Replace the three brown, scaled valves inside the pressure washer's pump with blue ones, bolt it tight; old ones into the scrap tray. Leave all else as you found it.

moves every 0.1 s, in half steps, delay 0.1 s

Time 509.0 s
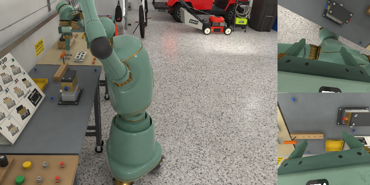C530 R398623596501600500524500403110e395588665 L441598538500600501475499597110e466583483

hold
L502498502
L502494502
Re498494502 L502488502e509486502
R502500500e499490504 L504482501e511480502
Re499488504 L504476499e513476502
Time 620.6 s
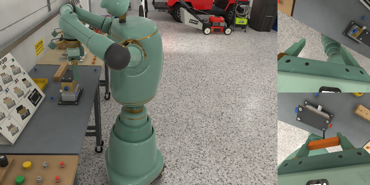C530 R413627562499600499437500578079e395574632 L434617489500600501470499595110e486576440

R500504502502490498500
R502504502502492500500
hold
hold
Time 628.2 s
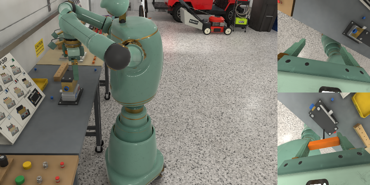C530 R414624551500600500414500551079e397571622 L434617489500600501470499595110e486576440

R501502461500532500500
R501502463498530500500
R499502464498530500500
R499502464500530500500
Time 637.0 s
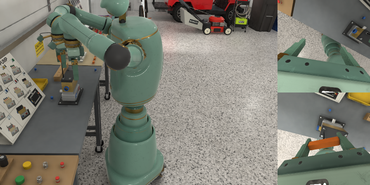C530 R405626534499600500448500585079e400572607 L434617489500600501470499595110e486576440

R502504500
R502504500
hold
hold
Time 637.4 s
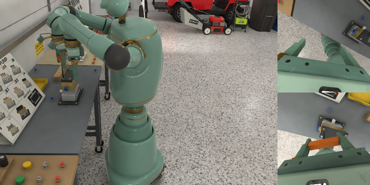C530 R405627534499600500448499585079e400573606 L434617489500600501470499595110e486577440

R500502502
hold
hold
R502504502500484500500
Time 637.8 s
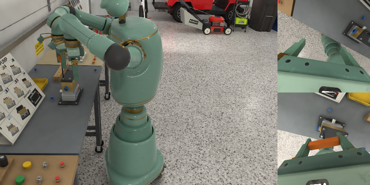C530 R405627534499600499448500585079e399573607 L434617489500600501470499595110e486576440

R502504502500470500500
R502504500502464500500
R500502500502464498500
R500502502500464498500
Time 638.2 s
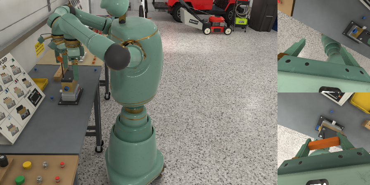C530 R405627534498600499433499575079e400573607 L434617489500600501470499595110e486576440

R502502502500462500500
R500502502500462500500
R500504500502464500500
R500502500502464500500
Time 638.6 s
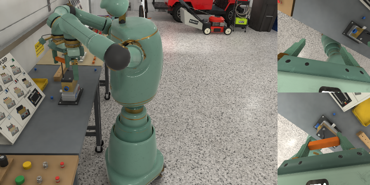C530 R405626535499600499416500554079e400572607 L434617489500600501470499595110e486577440

R500502502500464500500
R500502502500464500500
R500502502500462500500
R500502502500462500500
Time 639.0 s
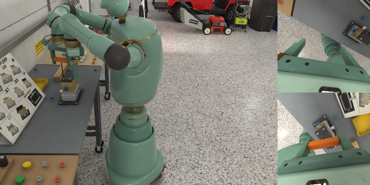C530 R405626535500600499404500529079e400572607 L434617489500600501470499595110e486577440

R500502502500466500500
R500502502500480500500
hold
hold
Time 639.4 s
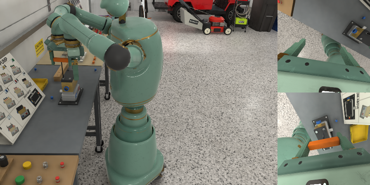C530 R405626535500600499400500507079e400571607 L434617489500600501470499595110e486577440

R500494500
R500486500
R500478502
R500472502500500502500
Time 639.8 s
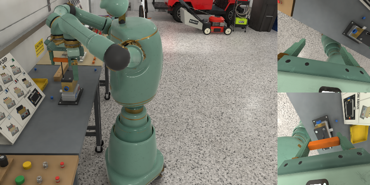C530 R405626535501600499400501506079e400571607 L434617488500600501470499595110e486577440

R498482513500504502500
R493496526500510500500
R485498548500520500500
R480498567500528500500
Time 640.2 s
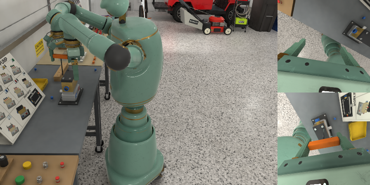C530 R404623539500600499401500512079e401569610 L434617488500600501470499595110e486576440

R477498574502532500500
R476498576502532500500
R474496578502532500500
R472494581502534500500
